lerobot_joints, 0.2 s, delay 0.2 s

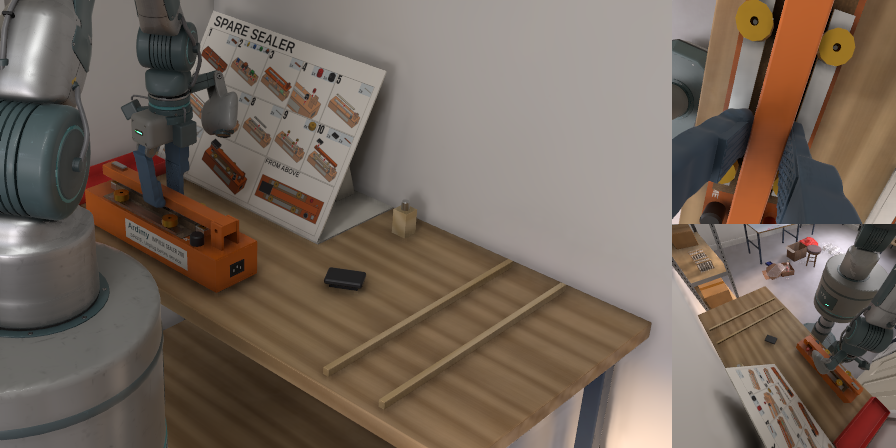R joints -40 42 111 0 27 122, 422 325 92, 0 0 -100, 99 13 0, 25. Torso joints 255. Base. Camera -418 -1043 895, 58 67 -47, 77 -64 4
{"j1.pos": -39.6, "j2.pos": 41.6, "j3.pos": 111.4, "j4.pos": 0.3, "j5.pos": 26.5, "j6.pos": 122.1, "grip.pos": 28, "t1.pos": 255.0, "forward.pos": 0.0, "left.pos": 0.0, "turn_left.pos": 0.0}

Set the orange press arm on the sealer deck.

{"j1.pos": -39.6, "j2.pos": 41.6, "j3.pos": 111.5, "j4.pos": 0.5, "j5.pos": 26.4, "j6.pos": 121.9, "grip.pos": 45, "t1.pos": 255.0, "forward.pos": 0.0, "left.pos": 0.1, "turn_left.pos": 0.0}
